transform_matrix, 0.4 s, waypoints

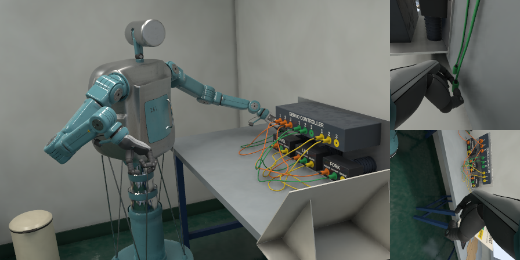R 371 -498 187, 38 -34 -86, 50 86 -12, 12, tips 17 28 107, 18 66 108, 6 44 74. L 553 638 21, 39 58 -71, -83 56 0, 4, tips 18 -33 106, 18 -60 108, 7 -44 68. Base. Camera 1066 -1482 653, -44 86 -26, 90 43 -7
right matrix: -0.778 0.499 0.381 0.371 0.382 0.858 -0.345 -0.498 -0.499 -0.123 -0.858 0.187; gripper: 0.012; thumb: 0.017 0.028 0.107; index: 0.018 0.066 0.108; middle: 0.006 0.044 0.074
left matrix: -0.395 -0.830 0.395 0.553 -0.589 0.558 0.584 0.638 -0.705 -0.002 -0.709 0.021; gripper: 0.004; thumb: 0.018 -0.033 0.106; index: 0.018 -0.060 0.108; middle: 0.007 -0.044 0.068
base: 0.000 0.000 0.000

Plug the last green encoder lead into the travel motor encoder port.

right thumb: 0.017 0.027 0.106
left matrix: -0.395 -0.835 0.384 0.549 -0.590 0.551 0.590 0.635 -0.704 0.006 -0.710 0.067; gripper: 0.001; thumb: 0.019 -0.037 0.105; index: 0.019 -0.055 0.106; middle: 0.007 -0.044 0.065
